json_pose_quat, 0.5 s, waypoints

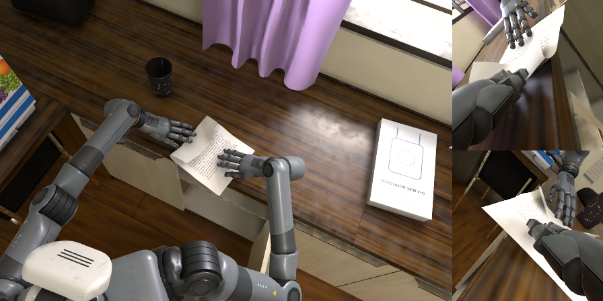R 340 -471 739, 11 4 -99, 70 70 11, 28, tips 58 103 74, 33 142 96, 6 153 102, -22 144 97. L 563 -246 732, 4 -15 -99, 38 92 -13, 31, tips 58 -103 74, 34 -145 92, 6 -157 97, -22 -144 97. Camera -48 -201 1883, 39 -19 -90, -33 -94 5
{"right": {"position": [0.340, -0.471, 0.739], "rotation": [0.043, 0.384, 0.921, 0.042], "gripper": 0.028, "thumb": [0.058, 0.103, 0.074], "index": [0.033, 0.142, 0.096], "middle": [0.006, 0.153, 0.102], "ring": [-0.022, 0.144, 0.097]}, "left": {"position": [0.563, -0.246, 0.732], "rotation": [0.034, 0.192, 0.978, -0.072], "gripper": 0.031, "thumb": [0.058, -0.103, 0.074], "index": [0.034, -0.145, 0.092], "middle": [0.006, -0.157, 0.097], "ring": [-0.022, -0.144, 0.097]}}

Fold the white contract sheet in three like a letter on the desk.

{"right": {"position": [0.339, -0.473, 0.741], "rotation": [0.034, 0.383, 0.923, 0.030], "gripper": 0.023, "index": [0.033, 0.143, 0.097], "middle": [0.005, 0.144, 0.111]}, "left": {"position": [0.564, -0.242, 0.731], "rotation": [0.046, 0.191, 0.980, -0.005], "gripper": 0.017, "thumb": [0.058, -0.103, 0.073], "index": [0.034, -0.142, 0.094], "middle": [0.006, -0.147, 0.108]}}
